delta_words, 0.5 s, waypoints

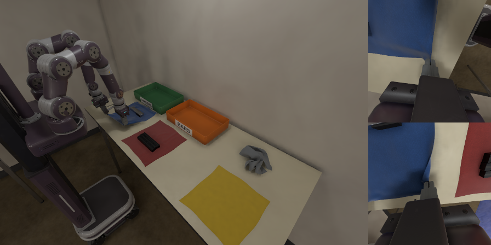R -411 711 906, 0 100 0, 72 1 -69, 2. L -591 715 1042, 7 100 5, -72 8 -69, 2. Base. Camera 760, -2 62 78, 100 3 0

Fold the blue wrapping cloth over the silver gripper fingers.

R left 23 down 2 near 36 tipaway 0 close 2 L left 14 down 2 near 2 tipaway 3 tipright 3 close 2 B500500500
